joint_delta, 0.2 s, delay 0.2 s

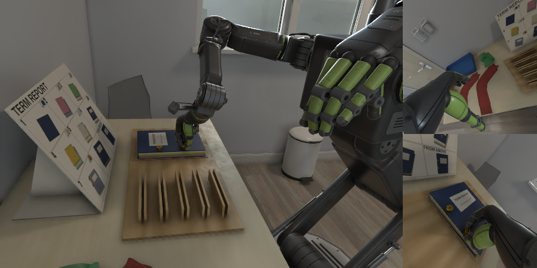R joints 102 25 -122 99 -100 95 -25, 473 -204 47, 1 0 -100, 13 -99 0, 9, tips 16 35 124, 24 58 125, 6 58 125, -10 42 59, -22 41 53. L joints 88 59 -42 112 77 -108 42, 442 299 342, 0 0 -100, -100 0 0, 96, tips 15 12 123, 21 -106 124, 4 -106 125, -13 -107 122, -28 -104 102. Torso joints 330. Base. Camera 760 540 466, -38 -82 -43, -92 39 6

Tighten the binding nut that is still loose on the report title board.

R510509497522485494479491t499503500i500498500m501499500r500499507l501498507 L500501501501501500500500 B500500500
